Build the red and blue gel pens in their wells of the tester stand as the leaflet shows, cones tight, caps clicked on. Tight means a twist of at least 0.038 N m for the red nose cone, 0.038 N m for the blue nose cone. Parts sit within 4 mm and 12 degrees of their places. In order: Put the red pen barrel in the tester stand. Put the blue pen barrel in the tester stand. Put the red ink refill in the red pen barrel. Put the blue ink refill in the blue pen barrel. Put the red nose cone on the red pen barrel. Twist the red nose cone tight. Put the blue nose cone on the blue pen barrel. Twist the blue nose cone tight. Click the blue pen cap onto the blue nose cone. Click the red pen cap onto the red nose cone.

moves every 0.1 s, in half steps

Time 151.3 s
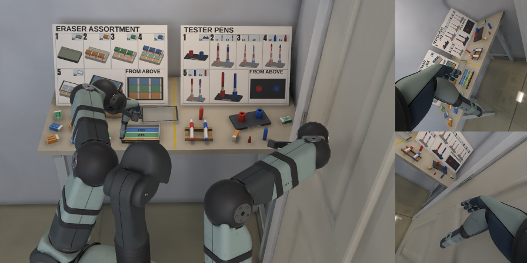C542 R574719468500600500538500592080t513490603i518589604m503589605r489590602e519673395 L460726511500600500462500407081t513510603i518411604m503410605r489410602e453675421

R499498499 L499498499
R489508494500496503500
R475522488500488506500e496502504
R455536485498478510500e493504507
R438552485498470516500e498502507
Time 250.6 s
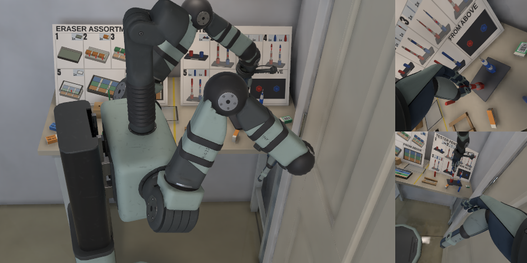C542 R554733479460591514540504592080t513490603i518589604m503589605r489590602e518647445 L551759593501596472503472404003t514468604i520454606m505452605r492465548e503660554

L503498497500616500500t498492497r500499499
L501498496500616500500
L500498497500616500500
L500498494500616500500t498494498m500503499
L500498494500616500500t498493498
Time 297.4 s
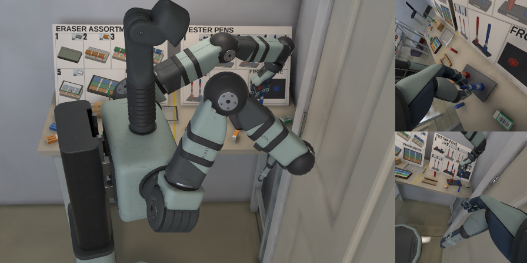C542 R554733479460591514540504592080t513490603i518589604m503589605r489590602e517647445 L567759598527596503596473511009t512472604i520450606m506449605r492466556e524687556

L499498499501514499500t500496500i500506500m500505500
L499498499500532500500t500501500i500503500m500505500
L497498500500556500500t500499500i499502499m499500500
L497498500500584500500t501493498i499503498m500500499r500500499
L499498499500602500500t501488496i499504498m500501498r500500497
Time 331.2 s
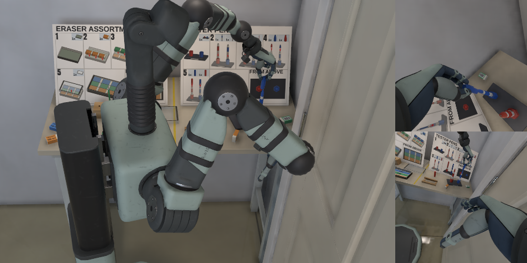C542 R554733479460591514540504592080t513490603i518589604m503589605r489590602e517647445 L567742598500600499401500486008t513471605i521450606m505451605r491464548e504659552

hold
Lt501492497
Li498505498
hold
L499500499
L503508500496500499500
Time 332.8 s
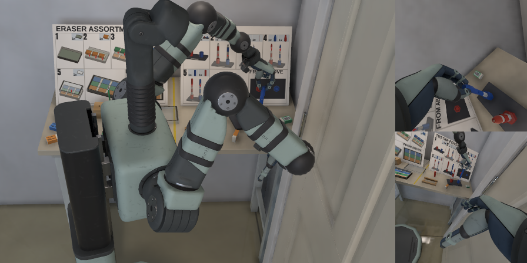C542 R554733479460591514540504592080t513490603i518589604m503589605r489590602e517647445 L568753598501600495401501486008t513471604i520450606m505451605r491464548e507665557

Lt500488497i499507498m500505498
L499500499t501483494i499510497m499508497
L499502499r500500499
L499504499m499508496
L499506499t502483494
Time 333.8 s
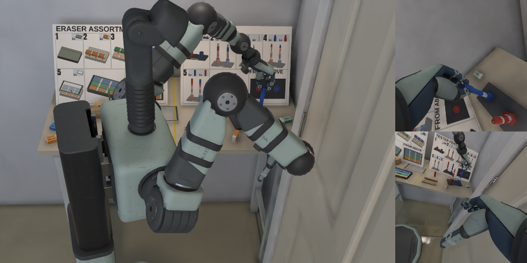C542 R554733479460591514540504592080t513490603i518589604m503589605r489590602e518647445 L568754598502600495401501486006t512470604i521451606m504452604r491464547e508666558

hold
hold
hold
L496508499
L494502497
L494498497i497510496
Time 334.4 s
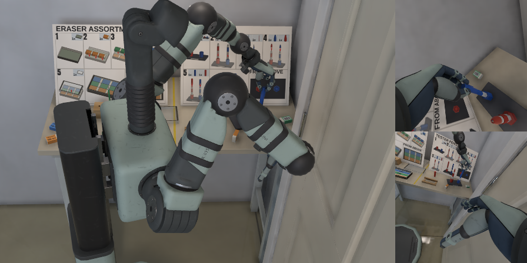C542 R554733479460591514540504592080t513490603i518589604m503589605r489590602e518648445 L568754598501600495401501486006t512470604i521451606m504452604r491464547e508665558

L496494499
L497492497
L497490497t502486495i498508497m501505498
Lt501488496i498507497m501504498
L499496499
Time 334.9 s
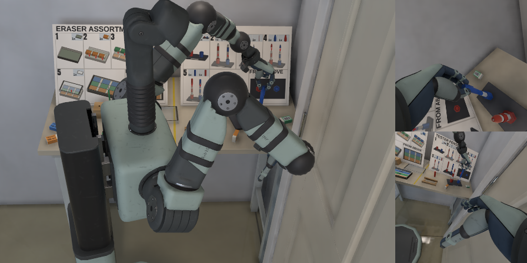C542 R554733479460591514540504592080t513490603i518589604m503589605r489590602e517647445 L568752598501600495401500486007t512470605i521451605m505451605r491464547e507664557

Lm500505498
hold
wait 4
L500500497
L500502497
L499502499
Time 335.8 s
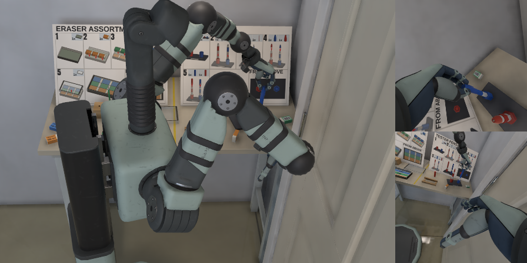C542 R554733479460591514540504592080t513490603i518589604m503589605r489590602e517647445 L568753598501600495401500486007t512470605i521451605m505451605r491464547e507665557

L499502499
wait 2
L499498499
hold
Lt502491497i498506498m500504498
Lt501497499i499502499m500501499
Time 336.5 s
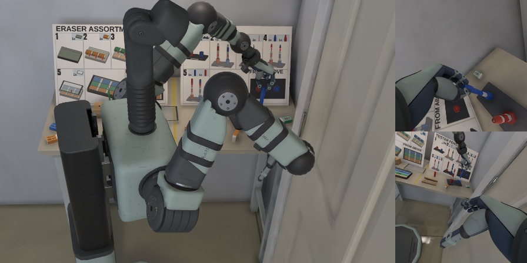C542 R554733479460591514540504592080t513490603i518589604m503589605r489590602e517647445 L568753598501600495401500486007t512470605i520451605m505451605r491464547e507665558

Lt500501500i500499500m500499500
hold
Li500499500m500499500
Lt500501500m500499500
Lt500503500i500497500m500497500
Lt500508499i500493499m500492500r500501502
Lt500509500i500492500m500491501r500501504
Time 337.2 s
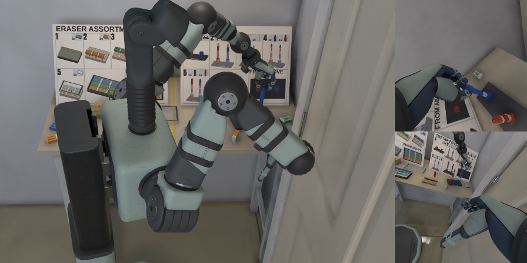C542 R554733479460591514540504592080t513490603i518589604m503589605r489590602e517647445 L568753598501600495401500486017t512475605i521446605m505446605r491465548e507665558

Lt500506500m500494500r500502505
Li499498500m500498500r500501505
Lr500500504
Lr500500503
Lt501500500
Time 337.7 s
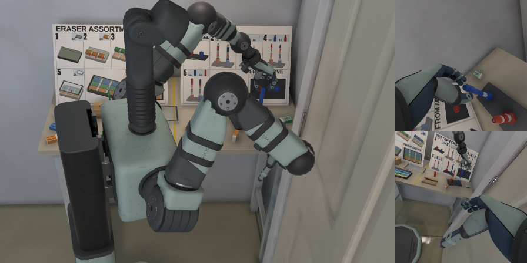C542 R554733479460591514540504592080t513490603i518589604m503589605r489590602e517647445 L568753598501600495401500486028t512481605i520441605m505440605r491466555e507665558

hold
hold
L496476499t500498500
L487456498500504500500t500494499i500502500m500502500r500500499
L452454499501516499500t500499500i501500500m500501500r501500500
L414468500503530500500t500501500i500501500r500500501
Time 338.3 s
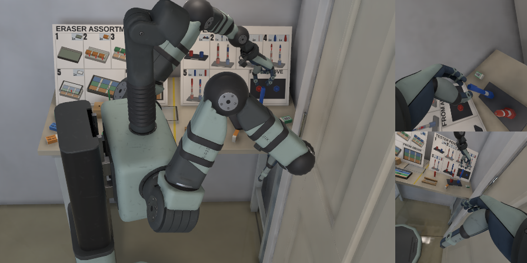C542 R554733479460591514540504592080t513490603i518589604m503589605r489590602e517647445 L564747598501600495400501491024t513478604i520441605m505441605r492466555e503661557

L388482499503540500500r500500501
L380498499503544500500
L380518496503544500500
L386534494503542500500
L393546492503540500500
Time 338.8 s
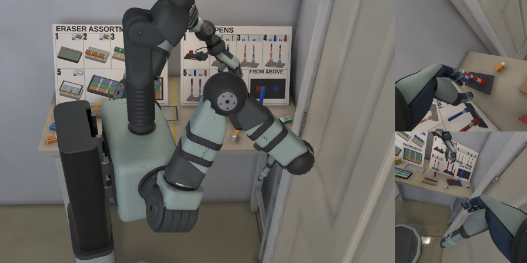C542 R554733479460591514540504592080t513490603i518589604m503589605r489590602e518647445 L533748598500600498404501529026t513480604i520442605m505441605r492466556e491658565

L401554493503536500500
L418556493501528501500
L438556493501522501500
L462552495501514501500
L482546495501508501500
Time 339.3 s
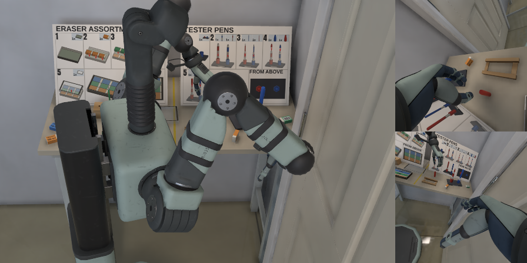C542 R554733479460591514540504591080t513490603i518589604m503589605r489590602e518647445 L514763597500600500414500551026t513480604i520442605m505441605r492466556e489665575

L493534498
L497522500
hold
hold
L500498497
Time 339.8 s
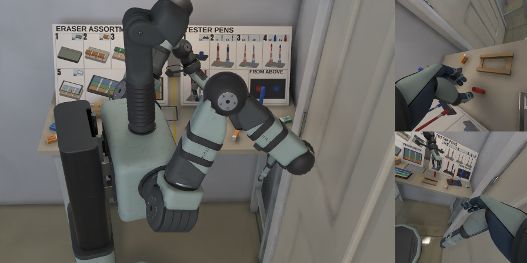C542 R554733479460591514540504592080t513490603i518589604m503589605r489590602e518647445 L513769597500600500415500552026t513480604i520442605m505441605r492466556e490669577

hold
hold
hold
L497498497
hold
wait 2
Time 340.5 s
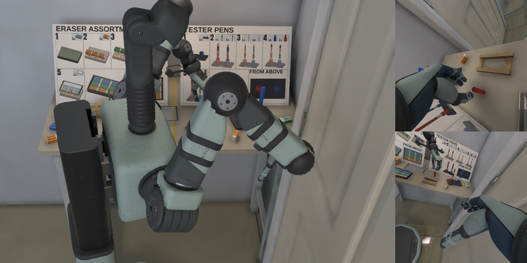C542 R554733479460591514540504592080t513490603i518589604m503589605r489590602e518647445 L513769597500600500415500552026t513480604i520442605m505441605r492466556e490669577

L500512497
L500526494499500499500
L499534496
L497532500
L499524499
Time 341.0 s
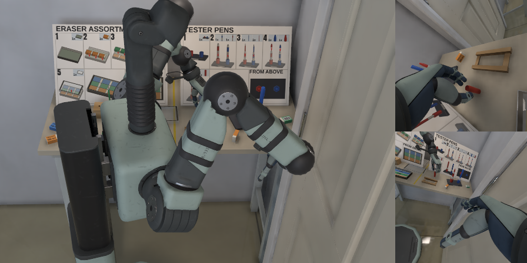C542 R554733479460591513540504591080t513490603i518589604m503589605r489590602e518647445 L513776597500600499415501552026t513480604i520442605m505441605r492466556e491673581

L497516497
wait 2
L500498497
hold
Lt500498500m500501500
Lt500495500i500504500m500505500
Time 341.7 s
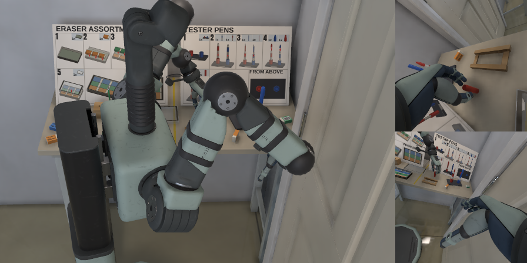C542 R554733479460591514540504591080t513490603i518589604m503589605r489590602e518647445 L513778597500600499415501552024t513479604i520442605m505442605r492466556e491675582

hold
Lt500496500i500504500m500505500
Lt500496500i500504500m500505500
Lt500496500i500504500m500505500
Lt500496500i500504500m500505500
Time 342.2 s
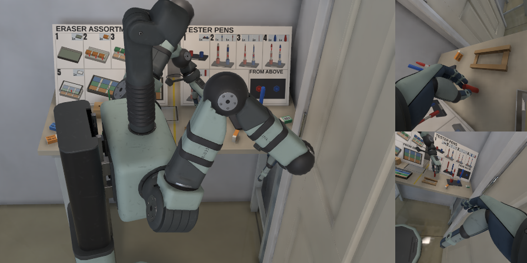C542 R554733479460591514540504592080t513490603i518589604m503589605r489590602e518647445 L513778597500600499415501552011t513472604i520449605m505450605r492466556e491675582

Lt500496500i500504500m500505500
Lt500501500i500504500m500500499
Lt500498499i500501500m500501499
Lt500493498i500501499m500503499r500500498
Lt501490497i500501499m500504499
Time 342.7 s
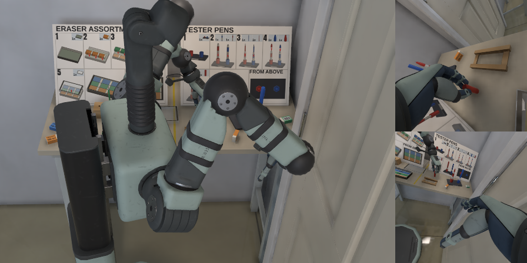C542 R554733479460591514540504592080t513490603i518589604m503589605r489590602e518647445 L513778597500600499415501552008t513472604i520450605m505451605r492466555e491675582

Li499502499r500500497
L499494499t500493498i499503499
L501476499m500504498r500500498
L509454497500498500500r500500498e506474477
L530436493500492500500e509460463
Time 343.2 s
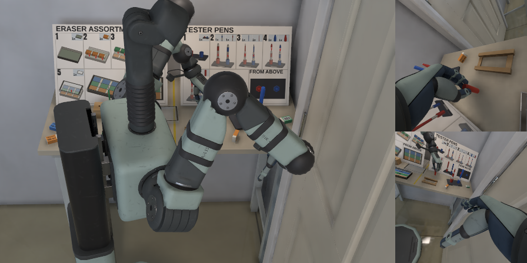C542 R554733479460591513540504592080t513490603i518589604m503589605r489590602e518647445 L515772597500600499414500551008t513471604i520450605m506452605r492466551e492672579

L555422491500486500500r500500498
L572414491500482500500
L579410490500480500500
L581414489500478500500r500499498
L578420486500478500500
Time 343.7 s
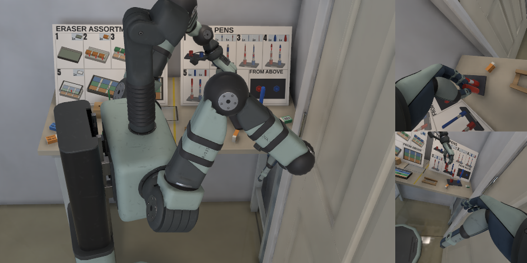C542 R554733479460591514540504591080t513490603i518589604m503589605r489590602e518647445 L535749595500600499406500535008t513471604i520450605m506452605r492466549e493659565

L570430489501480499500
L560444490501482499500
L552466491500484500500
L545486492500488500500
L528502495500492500500
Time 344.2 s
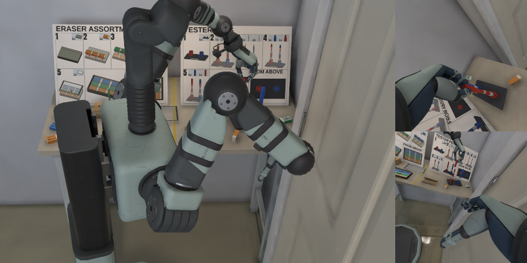C542 R554733479460591514540504592080t513490603i518589604m503589605r489590602e518647445 L550739593500600499402500521008t513471604i520450605m506452605r492465548e495655556

L511510497
L500508497
hold
hold
hold
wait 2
